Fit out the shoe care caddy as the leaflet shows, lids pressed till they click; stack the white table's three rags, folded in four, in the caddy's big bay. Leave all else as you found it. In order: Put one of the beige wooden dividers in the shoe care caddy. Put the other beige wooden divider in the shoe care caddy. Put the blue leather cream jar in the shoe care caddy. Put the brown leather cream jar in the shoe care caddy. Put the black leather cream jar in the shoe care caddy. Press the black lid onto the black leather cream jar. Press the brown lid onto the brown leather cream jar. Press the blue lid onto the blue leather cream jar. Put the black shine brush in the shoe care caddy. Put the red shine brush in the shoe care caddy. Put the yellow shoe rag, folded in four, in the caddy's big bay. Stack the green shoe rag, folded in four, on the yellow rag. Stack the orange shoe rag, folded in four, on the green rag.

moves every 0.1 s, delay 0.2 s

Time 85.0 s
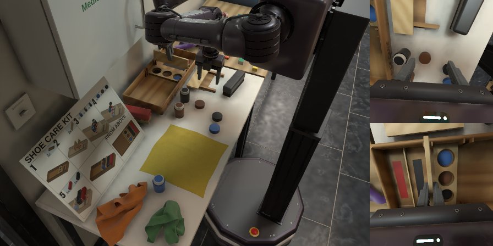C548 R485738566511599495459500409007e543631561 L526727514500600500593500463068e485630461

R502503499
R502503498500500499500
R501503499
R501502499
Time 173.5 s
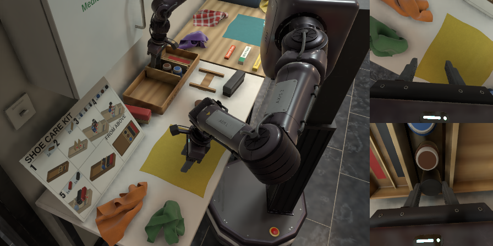C548 R467741562484598508458500409043e537632577 L500726408465594500501500600059e542625342

R502503499500500500500
hold
hold
hold
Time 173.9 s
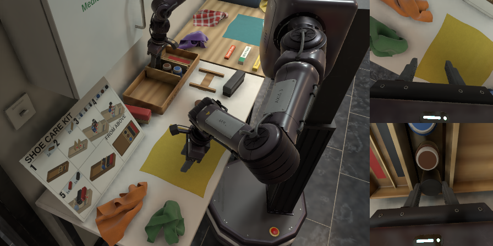C548 R467741562484598508459500409043e537632577 L500726408465594500501500600059e542624342

hold
hold
hold
R501498500
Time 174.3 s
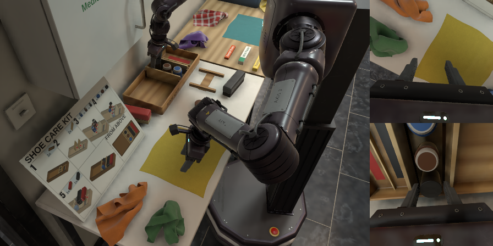C548 R467742562484598507459500409051e537632577 L500726408465594500501500600059e542624342

R501496500
R501491499
R503486498
R508483495500499499500
